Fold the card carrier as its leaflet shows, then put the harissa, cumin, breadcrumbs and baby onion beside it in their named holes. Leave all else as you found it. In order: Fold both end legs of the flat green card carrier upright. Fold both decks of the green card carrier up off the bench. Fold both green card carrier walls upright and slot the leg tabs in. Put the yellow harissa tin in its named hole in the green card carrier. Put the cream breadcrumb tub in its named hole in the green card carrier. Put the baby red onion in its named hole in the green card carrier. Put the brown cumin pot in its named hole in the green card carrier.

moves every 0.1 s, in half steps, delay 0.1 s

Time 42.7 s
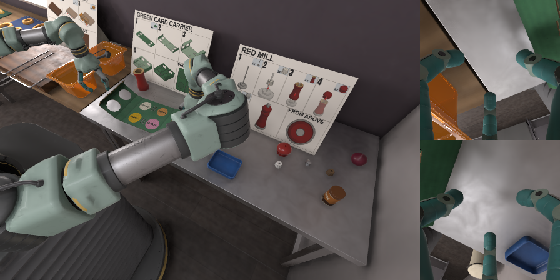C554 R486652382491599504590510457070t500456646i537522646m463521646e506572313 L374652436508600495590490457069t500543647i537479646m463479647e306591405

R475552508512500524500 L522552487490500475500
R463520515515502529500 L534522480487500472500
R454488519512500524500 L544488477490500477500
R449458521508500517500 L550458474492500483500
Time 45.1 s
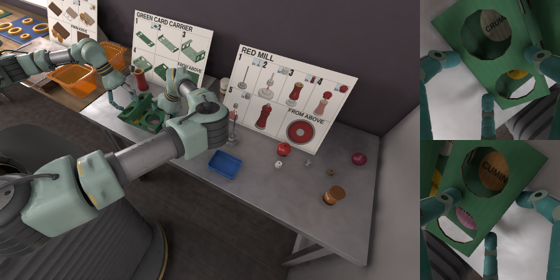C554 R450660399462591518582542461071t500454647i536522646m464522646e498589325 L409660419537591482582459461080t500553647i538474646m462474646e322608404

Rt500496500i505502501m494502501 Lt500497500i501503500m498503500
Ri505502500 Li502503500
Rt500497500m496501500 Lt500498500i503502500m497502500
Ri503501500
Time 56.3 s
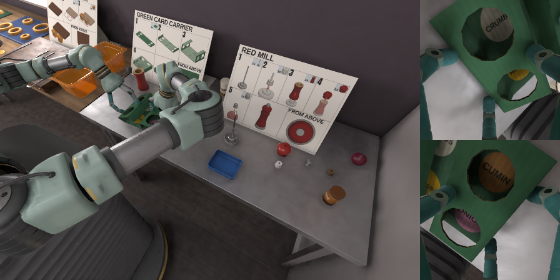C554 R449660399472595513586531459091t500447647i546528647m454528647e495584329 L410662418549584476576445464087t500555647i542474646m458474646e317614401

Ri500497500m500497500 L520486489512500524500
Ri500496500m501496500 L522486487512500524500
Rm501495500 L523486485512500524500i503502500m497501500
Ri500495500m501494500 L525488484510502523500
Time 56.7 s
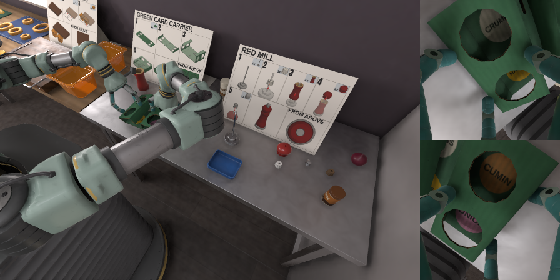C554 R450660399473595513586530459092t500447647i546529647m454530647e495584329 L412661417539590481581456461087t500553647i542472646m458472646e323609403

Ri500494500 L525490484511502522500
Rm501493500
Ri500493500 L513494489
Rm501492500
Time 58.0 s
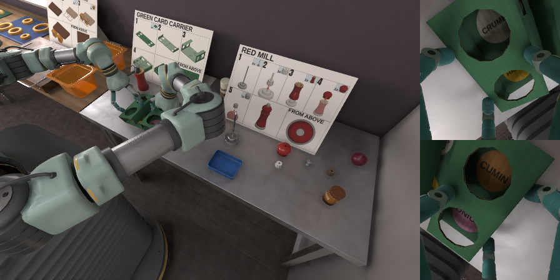C554 R451660398472595514585532459089t500446647i546523646m454523646e496585328 L412659417532593484584464460090t500553647i544472646m455472646e326605404

R501506496i500498500m500498500 L480512507486500469500
Ri500504500m500503500 L489512503487500472500
R501502498t500501500i500506500m500506500 L496512501488500476500
Rm500506500 L505510495491500481500
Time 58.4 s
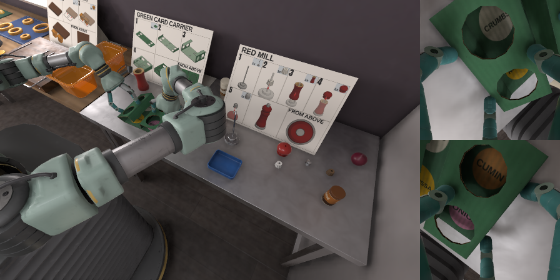C554 R451662398470594515585533459086t500446647i546521646m455520646e496586327 L409661418547585477577447463089t500556647i544475646m456475646e317612402

R498502499t500502500m499504500 L515506490494500490500
R496500499 L525502484
R494500500 L532498482501500502500e532510498
L529494483505500505500
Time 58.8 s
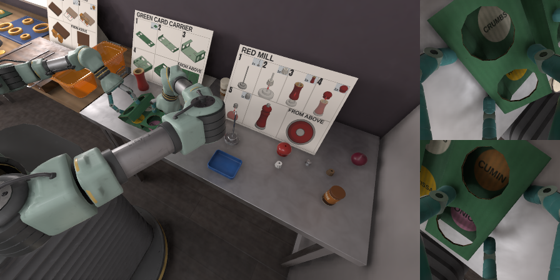C554 R451662398470594515585533459088t500448646i545526646m454526646e496587327 L410662418553580474572440465089t500556647i543474646m457474646e316615400

R492502500 L527492484506500510500i502500501m498501501
Rt500499501m500500501 L522490487505500512500
Rt500498501 L520488489505500512500
Ri501500501 Li501502500
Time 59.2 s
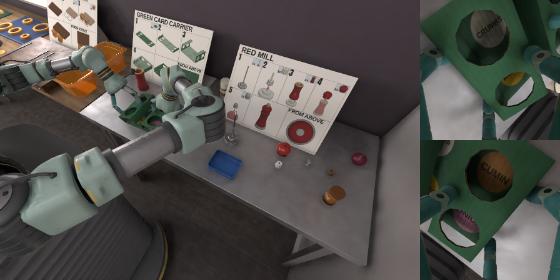C554 R450662399470594515585534459089t500449646i545527646m454527646e496587327 L414662416550583475575444464089t500552647i544472647m455472647e320615401

Rt500497500 L510492492503500505500
hold
Ri500499500 Li500503500
Rt500498500i500498500m500498500 L505494495m501504500
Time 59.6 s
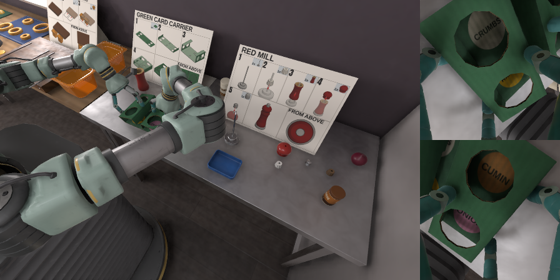C554 R450662399470594515585534459091t500447647i546528647m454528647e496587328 L415662416547585477577448464090t500552647i545471647m455471647e322613401

hold
Rm501497500 L505494495502502501500
L508492494505502505500
L511490490507502512500
Ri499498499 L513488491509500519500m500503500
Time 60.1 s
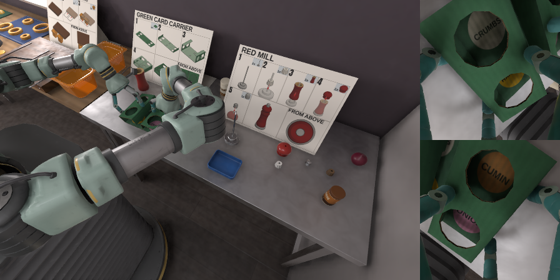C554 R450662399470594515585534459091t500446646i546527647m454528647e496587328 L415661416545586478578449463090t500552647i545471647m455471647e323613402

L515486490512500524500
Ri499497500m501497500 L517486490512500526500
Rm501496500 L517486490512500526500
L513488491509500519500t500499500
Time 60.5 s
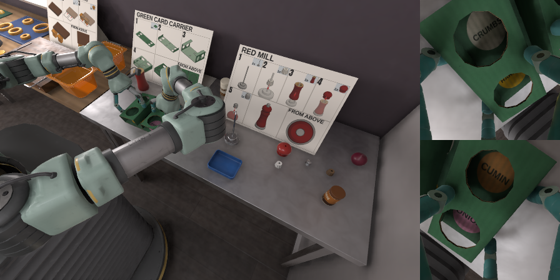C554 R450662399470594515585534459091t500446646i546527646m454527647e496587327 L416661415534592483583462460091t500552647i545470647m455470647e328608403

Rt500500501 Li499504500m501505500
Lt500498500i498505500m502506500
Li497506500m503506500
Rt500501500
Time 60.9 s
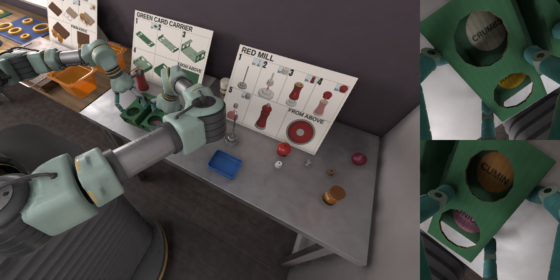C554 R451662399469594515585534459091t500446647i546527647m454527647e496587327 L417660414528595486586468459091t500552647i545470647m456470647e332605404

hold
R494502498m501496499 Li498505500m501505500
L505494495501502498500t500499500i499505500
Ri499497500 L508494494499502496500
L508494494498502493500i499504500
Rm501496500 L510494492i498505500
Lt500498500
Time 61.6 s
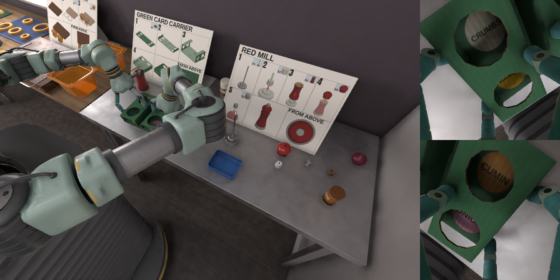C554 R451662399469594515585534459091t500446646i546527647m454527646e496587327 L417660414530594485585466459091t500552647i545470647m456470647e332605404

Rt500502501
Ri499496500 Li495507500m504507500
Rm501495501 Li496507500
Ri499496499 Lt500501500
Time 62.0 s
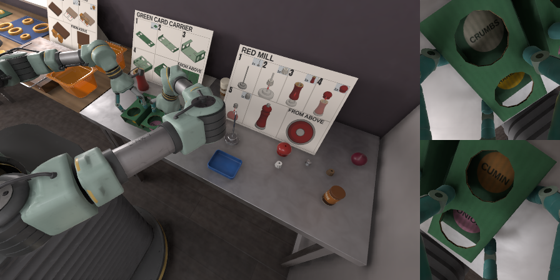C554 R451662399470594515585534459091t500447647i546527647m454527646e496587327 L418660414531594485585466459090t500551647i544470647m456470647e331606404

Lm503506500
R492502498 Li497506500
Rm501495500 L508494492m502506500
R492502500t500502500 L510494492
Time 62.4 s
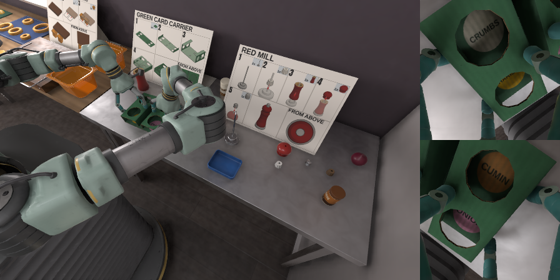C554 R451662399470594515585534459091t500447647i546527646m454527647e496587327 L418660414531594485585466459090t500552646i544470647m456470647e332606404

R490502499 L513494491
L513494491
Ri499496501 Li500505500m500504500
Rt500502500 Lm500505500
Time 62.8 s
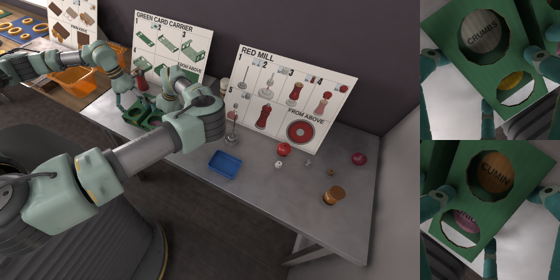C554 R450662399470594515585534459090t500447647i546527646m454527647e496587328 L419660414531594485585466459091t500552647i544470647m456470647e332606404

Lt500499500i499505500m501505500
Lt500498500i498506500m502506500
Rm501494499 Lm503506500
R492502500i499495500
Li499506500m501506500
L506494493500500500500t500501500
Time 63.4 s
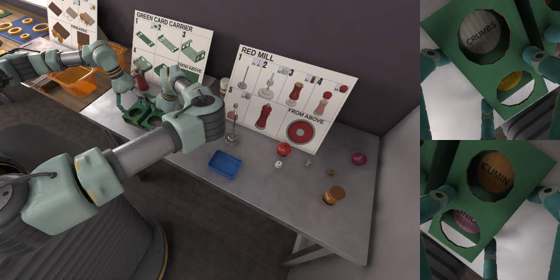C554 R450662399470594515585533459090t500447647i546527647m454527646e496586328 L419660414531594485585466459090t500551647i545469647m456469647e333606404

L508496494501500502500m500505500
Rm501493500 L508496492502500507500i500505500
L510498492506502510500
L510496492507502512500
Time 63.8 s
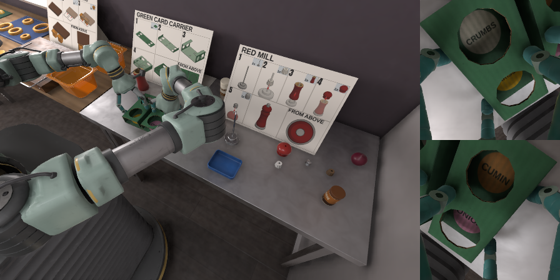C554 R450662399470594515585533459090t500447647i546527647m454527646e496586328 L419660413529595486586468459091t500552646i545469647m455469647e334605404

L508496494507502514500
Rm501493501 L508496494506500510500
Rt500501500
Ri499495500
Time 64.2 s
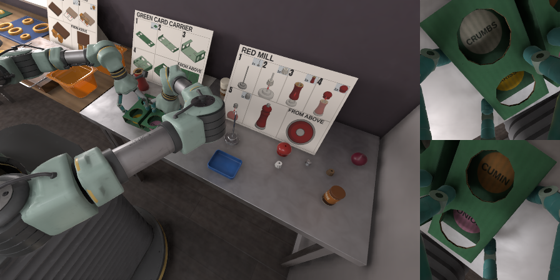C554 R450662399470594515585533459090t500447647i546527647m454527647e496586328 L420660413522597489587475458091t500552646i545469647m455469647e337603404

hold
hold
R494498498 L496494499
R499494496m502493500 L489490503
R506488491499500498500 L480484507
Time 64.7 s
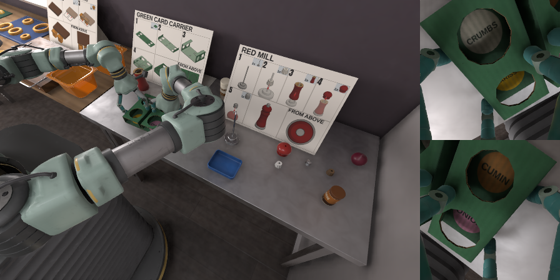C554 R450662399470594515585533459090t500447647i546526647m454526647e496586328 L419660413522597489587475458091t500552646i545469647m455469647e337603404

R511478490496500493500t500502500 L475474510501500502500t500498500i498505500m502505500
R515460490492500483500t500503500 L473460509504500507500
R513448491488500474500t500501500i500502500m500502500 L478448506505500512500t500501500i501500500m499500500
R510454492490500477500t500499500i501504500m499505500 L484456504505500512500
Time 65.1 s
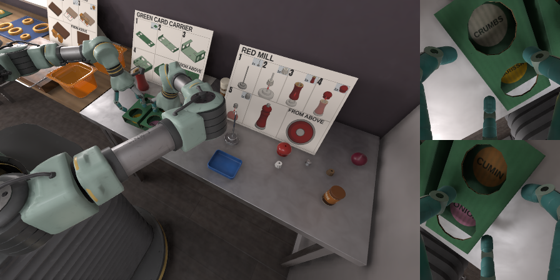C554 R452659397474596512586528458085t500448647i545522647m455520647e496584328 L416657415521597490588477458086t500551646i544474647m456474647e335600405

Rm499506500
R503488497
Rm499502500
hold
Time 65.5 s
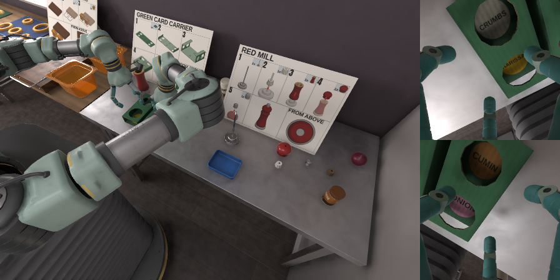C554 R454654397483598509588519457089t500447647i546526647m455526647e494577330 L414653416516598492589482457089t500553646i545474647m455473647e335595406

hold
R499476498499500498500 L499480498
R499452498 L499462498501500502500
R496416499496500493500 L501434498506500510500
R496388499495500488500 L501416496508500517500
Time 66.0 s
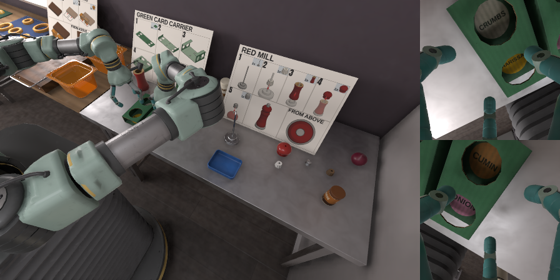C554 R454652397484598508588518457090t500447647i546526647m454526647e494575331 L414651416516598492589482457089t500553646i545474647m455473647e336594407

R496370499492500483500 L501410496511500522500
R497364497491500481500 L501418496511500522500
R497376497491500481500 L499434498509500519500
R496390499492500483500 L501452496507500514500
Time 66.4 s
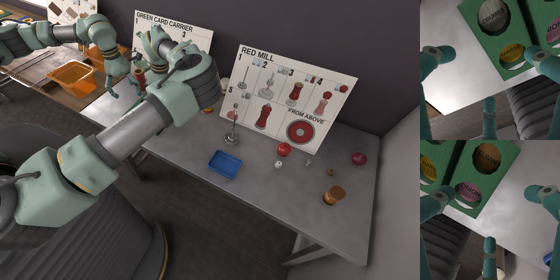C554 R454634397491599505589511457090t500447647i546526647m454526647e491562332 L414638416507600497590492457089t500553646i545474647m455473647e341582407

R498416499493500488500 L499470498504500509500
R498436499494500490500
R499462498
R499478498
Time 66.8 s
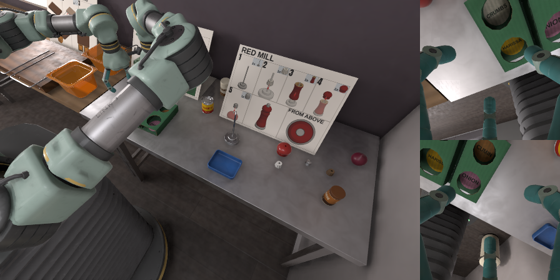C554 R454620397498600501590502456090t500447647i546526647m454526647e486551333 L414633416500600499590499456089t500553646i545474647m455473647e344576407

hold
hold
R499498498
hold
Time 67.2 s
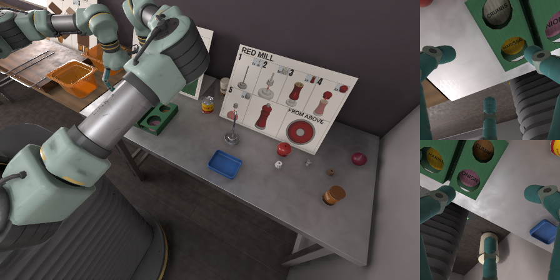C554 R454617397500600500590500456090t500447647i546526647m454526647e485549333 L414632416500600499590500456089t500553646i545474647m455473647e344576407

hold
B503495499
B507485498
L502498499 B512473496
B517462495
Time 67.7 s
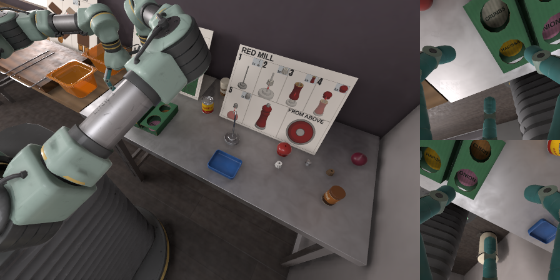C554 R456617397500600500590500456090t500447647i546526647m454526647e487549333 L417632416501600499590499456089t500553646i545474647m455473647e347576407

B521453493
B525445492
B527440492
B529436491
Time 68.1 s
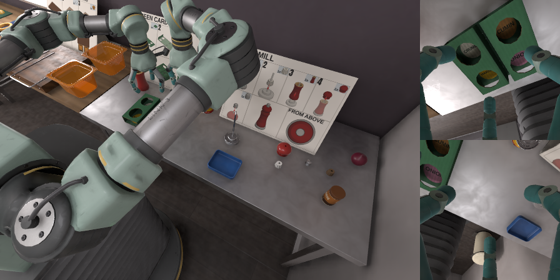C554 R482617394500600500589500454090t500447647i546526647m454526647e508550330 L443632414500600499589500454089t500553646i545474647m455473647e369576406

B529435491
B528436491
B527439491
B525444492
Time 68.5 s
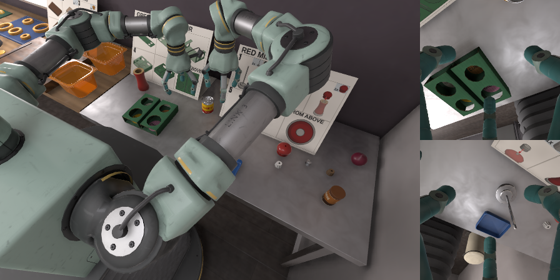C554 R513618391500600500588500452090t500447647i546526647m454526647e537549327 L474633412500600499588500452089t500553646i545474647m455473647e400576406

B522452493
B518461495
B513471496
B508482497
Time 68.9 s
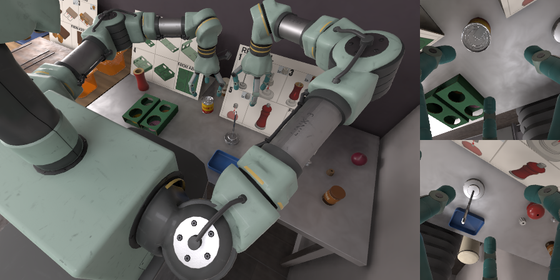C554 R535618388499600500587501451090t500447647i546526647m454526647e559549323 L497632409500600500587500451089t500553646i545474647m455473647e424575405

hold
hold
hold
hold
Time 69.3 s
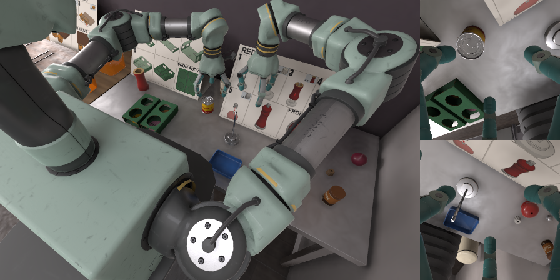C554 R538617387500600500587500450090t500447647i546526647m454526647e565549322 L500632409500600499587500450089t500553646i545474647m455473647e429576405

hold
hold
hold
hold
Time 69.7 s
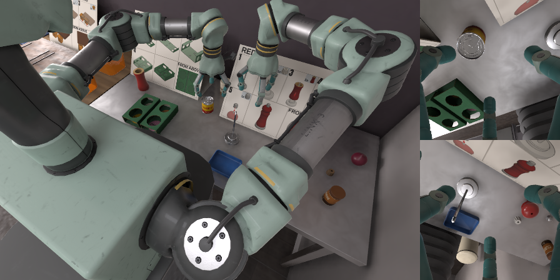C554 R539617387500600500587500450090t500447647i546526647m454526647e565549322 L501632409500600499587500450089t500553646i545474647m455473647e430576405

hold
hold
hold
hold
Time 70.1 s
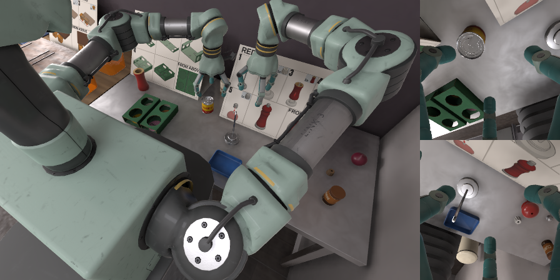C554 R538617387500600500587500450090t500447647i546526647m454526647e565549322 L500632409500600499587500450089t500553646i545474647m455473647e430576405

R507490489 L493498511500514500500t500499500i499500500m500501500
R518484478 L487502524502532501500
R538480460 L480514536502556499500t500495500i494504500m506504500
R554484446 L479528540501574498500t500497500i498502500m503501500
R559490443 L483542533500578500500t500494499i493505499m507504499
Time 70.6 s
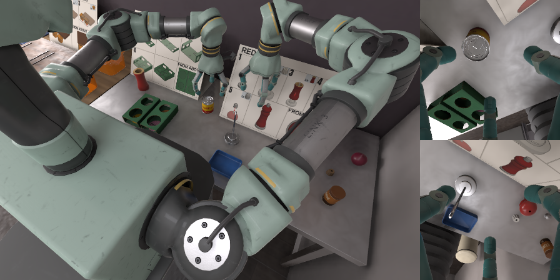C554 R540616385500600500587500450090t500447647i546526647m454526647e566548319 L499633412500600500580500439086t500551647i544474647m456475647e429575405

R556494447 L487548524500572500500t500499500i501500500m500499500
R542498458 L493544512500556500500t500501500i501499500m499500500
R531498469 L494536507500542500500
R518498480 L495522503500526500500
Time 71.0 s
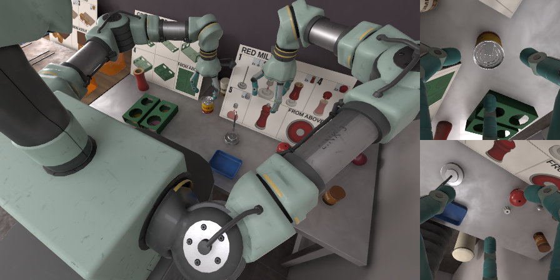C554 R549615377500600500587501450090t500447647i546526647m454526647e573548310 L497640417500600500550500414080t500548646i541476647m459476647e427577405

hold
hold
hold
hold
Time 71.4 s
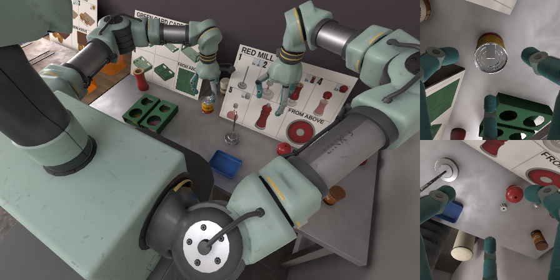C554 R552615375500600500587500450090t500447647i546526647m454526647e574548308 L497643417500600500540500408082t500549646i542476647m458476647e427578405

L501510498
L502524499t500497500i498501500m502501500
L502542499t500495500i494503500m506503500
L502552499t500497500i497502500m503501500
L501552498t500497500i497502500m504502500
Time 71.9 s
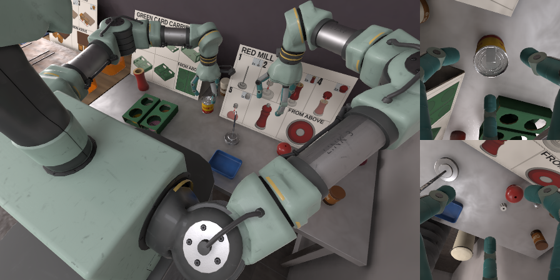C554 R552615375500600500587500450090t500447647i546526647m454526647e574548308 L497646417500600499540500408078t500547646i541476647m460477647e428580405

L501546498t500492499i491505498m509505498
L499536498t500499500i498501500m502501500
L499528498t500493500i491505499m508505499
Lt500501501i503499501m497498501
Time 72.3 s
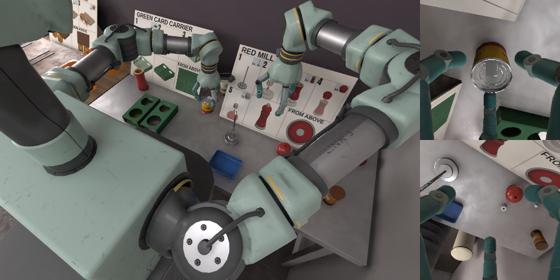C554 R552615375500600500587500450090t500447647i546526647m454526647e574548308 L498654417500600499540500408063t500541646i534480646m467481646e429585405

hold
hold
L498498499t500495500i496502500m504502500
Li496502500m504503500
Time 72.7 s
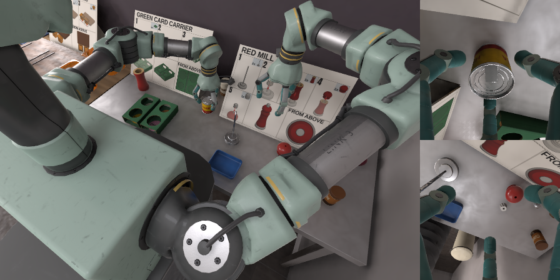C554 R552615375500600500587500450090t500447647i546526647m454526647e574548308 L498657417500600500540500408067t500541647i536480647m464479647e429586405

Lt500494500i496502500m504503500
Lt500495500i496502500m504503500
Lt500495500i496502500m501501500
Lt500495500i496502500m500499500
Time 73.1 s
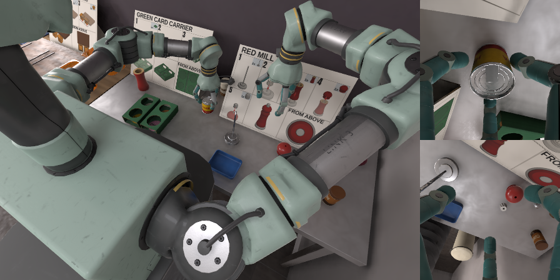C554 R552615375500600500587500450090t500447647i546526647m454526647e574548308 L497657417500600500540500408056t500535647i531482647m468482647e429586405

Lt500499500i496502500m499499500
Li496502500
Li496502500
Li496502500
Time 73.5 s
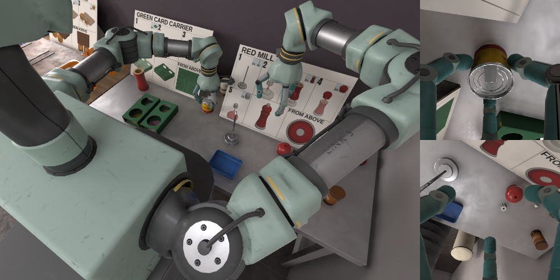C554 R552615375500600500587500450090t500447647i546526647m454526647e574548308 L498657417500600500540500408051t500532647i527485647m468481647e429586405

Lt500498499i499501499m501501499
Lt500492498i492505497m509506498
Lt500486496i485509494m516510495
L499494498t500483494i481511491m520512493
L499476498
L497450497e498478501
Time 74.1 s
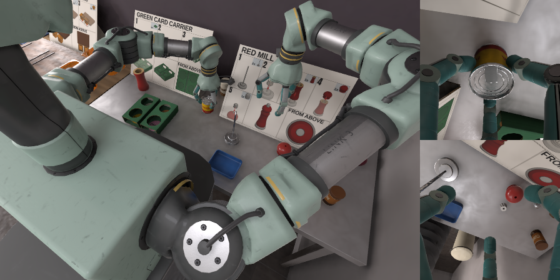C554 R552615375500600500587500450090t500447647i546526647m454526647e574548308 L497657417500600499540500408046t500530646i524486646m469482646e429586405

L485416496e484456506
L467396493e464446509
L431410486
L397438481
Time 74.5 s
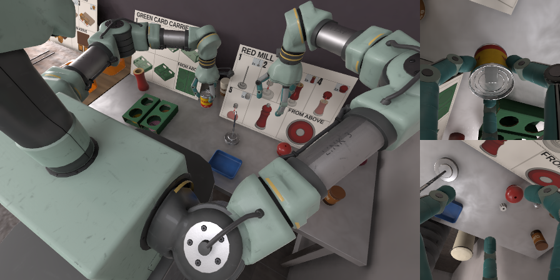C554 R552615375500600500587500450090t500447647i546526647m454526647e574548308 L495645417500600500540500408046t500530646i524487646m469482646e426581406

L370470475
L358488474
L356492472500500500500
L356496472
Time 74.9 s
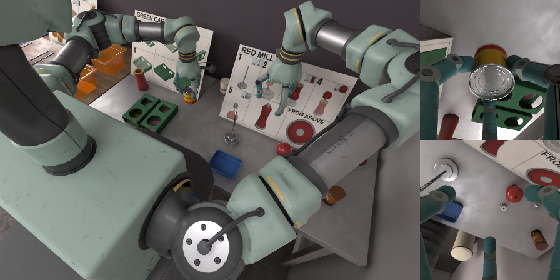C554 R552615375500600500587500450090t500447647i546526647m454526647e574548308 L476640414500600500540500408046t500530646i524487646m469482646e408577408

L357496470
L357498470
L357498470i482509492m520511492
L356498472
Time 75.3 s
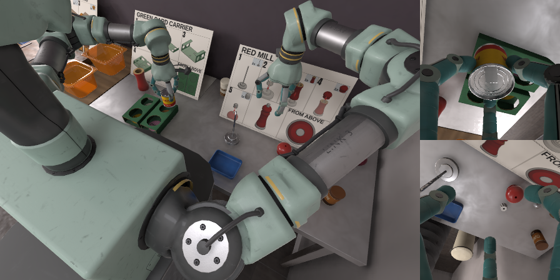C554 R552615375500600500587500450090t500447647i546526647m454526647e574548308 L454640410501600500540500408046t500530646i524487646m469482646e386576406

L356496472
L360498473
L374502474
L392508477
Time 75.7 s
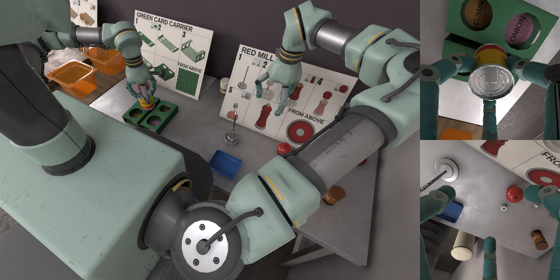C554 R552615375500600500587500450090t500447647i546526647m454526647e574548308 L432640406501600500540500408046t500530646i524486646m470482646e364576398

L422516483
L450520487
L473518491
hold
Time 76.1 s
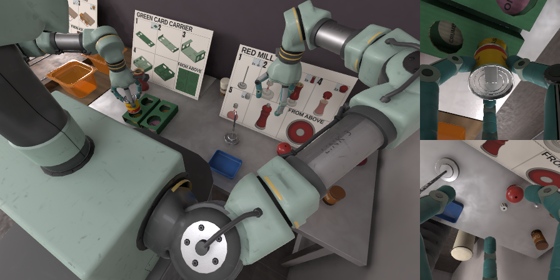C554 R552615375500600500587500450090t500447647i546526647m454526647e574548308 L419643403501600500540500408046t500529646i524486646m470482646e351578389

hold
hold
hold
L505502497i482508492
L509510496
